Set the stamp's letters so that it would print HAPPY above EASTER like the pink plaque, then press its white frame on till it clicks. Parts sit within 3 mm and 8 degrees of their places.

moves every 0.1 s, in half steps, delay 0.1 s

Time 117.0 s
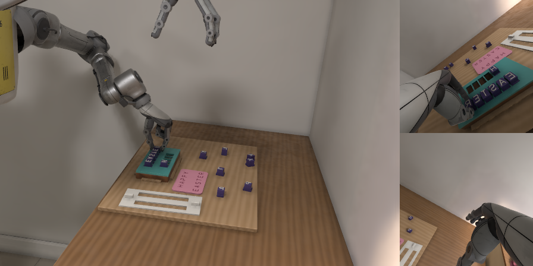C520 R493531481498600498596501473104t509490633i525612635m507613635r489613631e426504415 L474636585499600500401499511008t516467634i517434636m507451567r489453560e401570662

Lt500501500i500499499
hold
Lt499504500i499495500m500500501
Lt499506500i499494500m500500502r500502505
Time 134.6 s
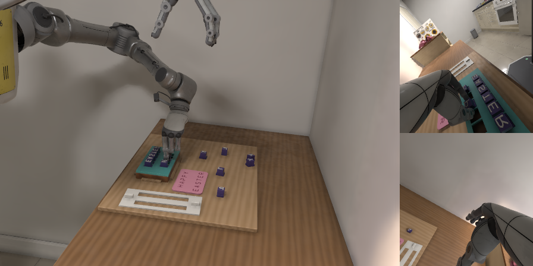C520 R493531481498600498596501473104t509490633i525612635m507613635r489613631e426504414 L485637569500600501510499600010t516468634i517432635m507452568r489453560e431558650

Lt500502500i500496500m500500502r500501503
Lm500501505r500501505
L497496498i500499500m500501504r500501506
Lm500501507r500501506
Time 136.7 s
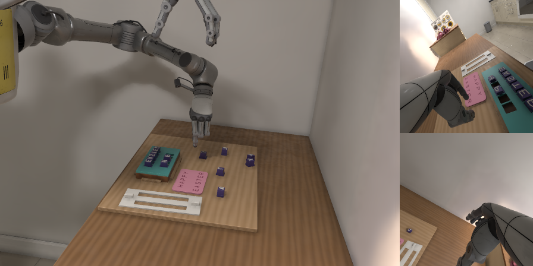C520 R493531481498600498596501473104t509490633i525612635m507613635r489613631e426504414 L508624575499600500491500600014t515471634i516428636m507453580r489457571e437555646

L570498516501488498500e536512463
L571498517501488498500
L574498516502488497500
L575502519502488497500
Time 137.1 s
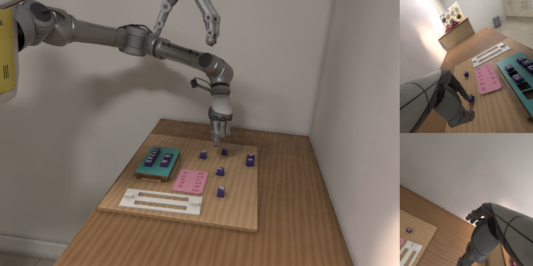C520 R493531481498600498596501473104t509490633i525612635m507613635r489613631e426504414 L524623579499600500482500598014t515471634i516428636m507453580r489457571e444557639

L573502518501486498500
L571502517501486498500
L570508516502484497500
L570516516502480497500
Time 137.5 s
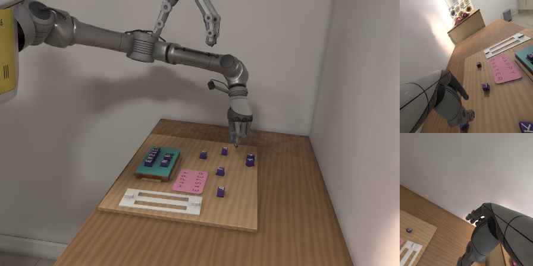C520 R493531481498600498596501473104t509490633i525612635m507613635r489613631e426504414 L540624583499600500473500596014t515471634i516428636m507453580r489457571e453561628

L559526514503480499500
L540538507503482499500
L521542503504488498500
L506534501
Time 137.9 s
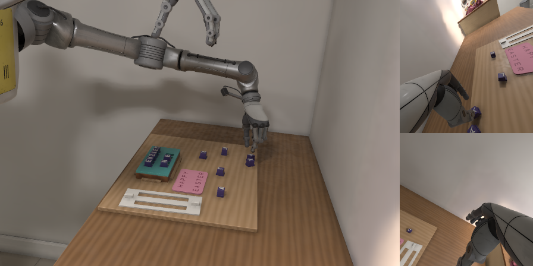C520 R493531481498600498596501473104t509490633i525612635m507613635r489613631e426504414 L553631587498600500460499591014t515471634i516428636m507453580r489457571e461563614

L496520500502498497500
L494508499
hold
hold
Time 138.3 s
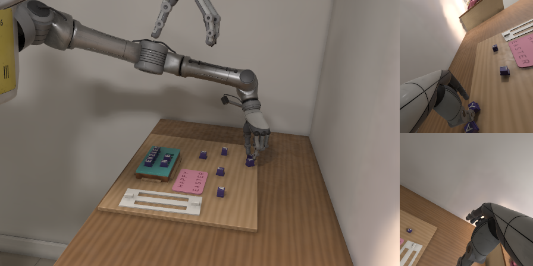C520 R492531481498600498596501473104t509490633i525612635m507613635r489613631e426504414 L554636587499600501457499590014t515471634i516428636m507453580r489457571e462566611

hold
hold
hold
L492494498
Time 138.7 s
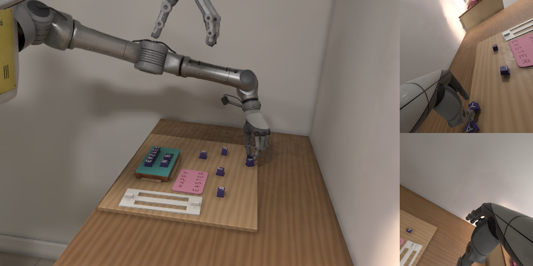C520 R493531481498600498596501473104t509490633i525612635m507613635r489613631e426504414 L555636587500600501457499590014t515471634i516428636m507453580r489457571e462566611

hold
hold
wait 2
L495500497
L494504499
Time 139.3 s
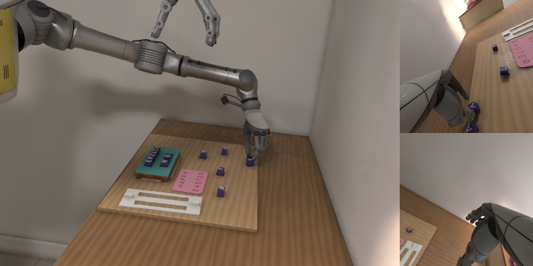C520 R493531481498600498596501473104t509490633i525612635m507613635r489613631e426504414 L554636587500600501457499590014t515471634i516428636m507453580r489457571e461566611

L496508500
L497508498
L495506497
L495506497
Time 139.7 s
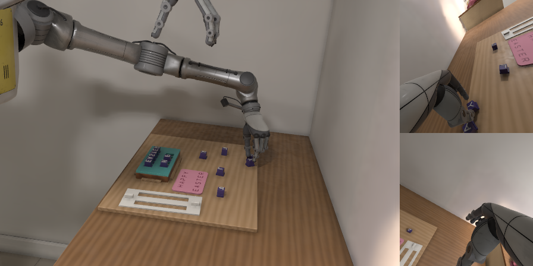C520 R493531481498600498596501473104t509490633i525612635m507613635r489613631e426504414 L554638587500600501457499590014t515471634i516428636m507453580r489457571e462567610

L493508496
L493508496
L494506499
L494502499
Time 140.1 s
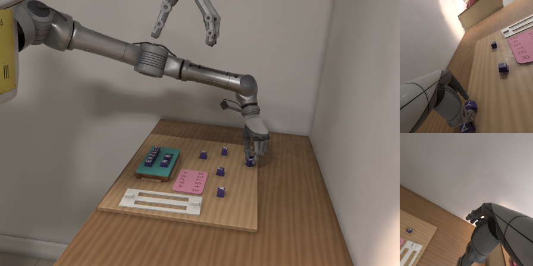C520 R493531481498600498596501473104t509490633i525612635m507613635r489613631e426504414 L554641587500600501457499590014t515471634i516428636m507453580r489457571e462568608

L494498499
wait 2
Li500501500
L494496499t500497500i500505500
Lt501496500i500506500
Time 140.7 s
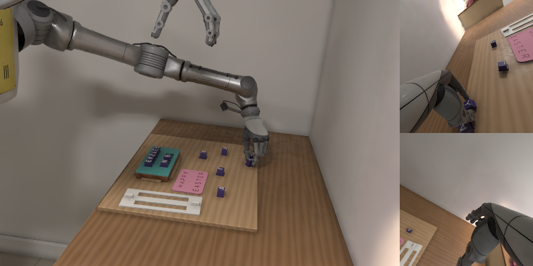C520 R493531481498600498596501473104t509490633i525612635m507613635r489613631e426504414 L554642587500600501457499590014t515471634i516428636m507453580r489457571e462568607

Li500506500
Lt501496500i501506500
Lt500501500i500502499
Lt500496499i501505498
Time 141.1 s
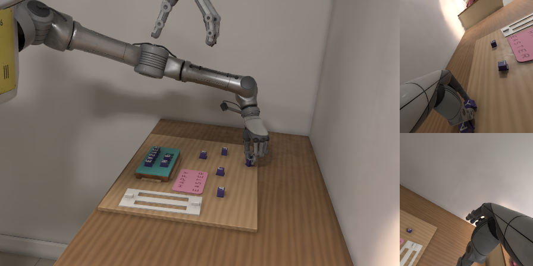C520 R493531481498600498596501473104t509490633i525612635m507613635r489613631e426504414 L554642587500600501457499590008t516467634i517433636m507453580r489457571e462568607

Lt501492498i501509497m500500497r500500497
Lt501488497i501510497
Lt501488497m500500496r500500497
Lt501488497i502510497m500500497r500500497
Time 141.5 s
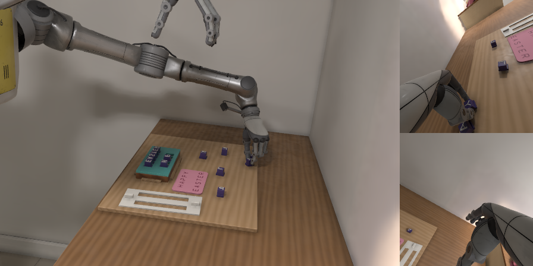C520 R493531481498600498596501473104t509490633i525612635m507613635r489613631e426504414 L554642587500600501457499590007t516467634i517436635m507453578r489457569e462568607

Lt501488497m500500497r500500497
Lt501488497m500500497r500500497
Lt501489497m500500497r500499497
L494488499
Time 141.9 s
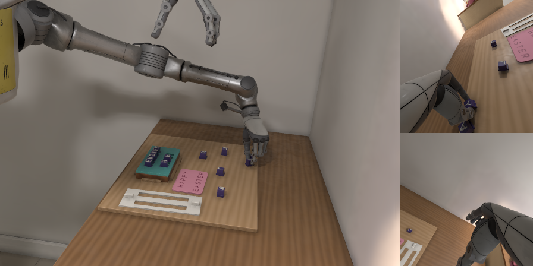C520 R493531481498600498596501473104t509490633i525612635m507613635r489613631e426504414 L554642587500600501457499590006t516467634i517435635m507453574r489457565e462568607

L494476499t501489497m500500497r500499497
L490460497e497482524
L484448495t501489497m500500497r500499498
L480448498500490500500
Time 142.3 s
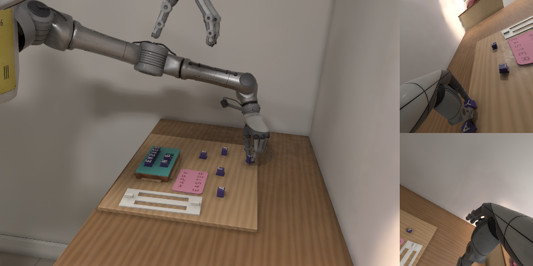C520 R493531481498600498596502473104t509490633i525612635m507613635r489613631e426504414 L554638587500600501457499590006t516467634i517435635m507453571r489456562e461566612

L478460498500476500500t501489497m500499498r500498499
L473472498500468500500
L473476495498466499500
L470480496497466501500
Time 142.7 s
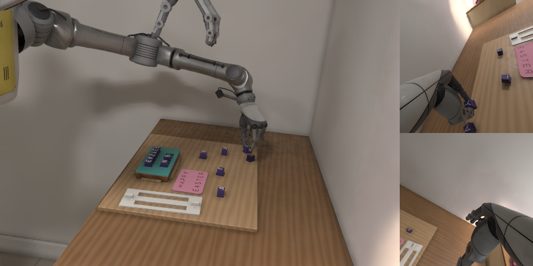C520 R492531481498600498596502473104t509490633i525612635m507613635r489613631e425504414 L550629586499600502444498583007t516467634i517435635m507452568r489454560e454562626

L464482497497466501500
L460484497500466500500
L455484497500466500500
L453484493498466499500e472482532
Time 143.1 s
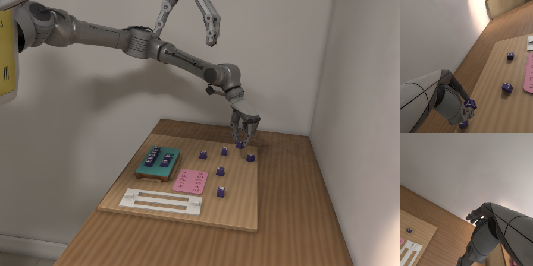C520 R493531481498600498596502473104t509490633i525612635m507613635r489613631e425504414 L543626586499600502425498566007t516467634i517435635m507452568r489453560e446557637

L450488494498466499500
L450490494500466500500
L449492495499464502500
L449490495499464502500
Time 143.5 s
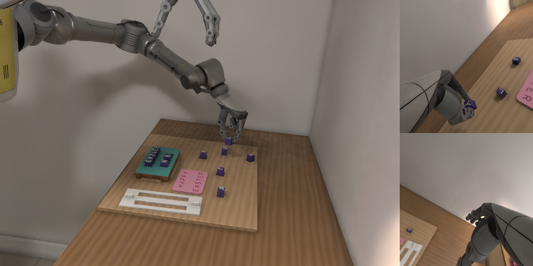C520 R492531481498600498596501473104t509490633i525612635m507613635r489613631e426504414 L533623585499600501411499545007t516466634i517435635m507452568r489453560e439554645

L446490496500466500500
L447492494500466500500
L447494494500466500500
L447494494502464501500
